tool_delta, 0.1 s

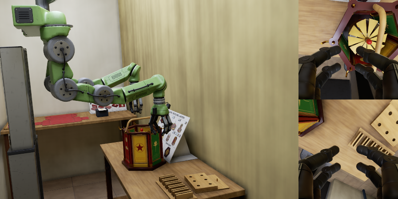R 38 387 1507, 0 100 0, 80 0 -60, 29, tips 18 -23 146, 18 22 146, -18 23 146, -18 -23 146. L -98 326 1809, 0 100 -1, 37 -1 -93, 25, tips 18 21 146, 18 -20 146, -18 -21 146, -18 21 147. Base. Camera 642, -1 14 99, 100 6 0

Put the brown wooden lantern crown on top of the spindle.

R500500500500500500500t500500500i500501500m500500500r500500500 L499454503501500500501t500500500i500500500m500501500r500500500 B500500500
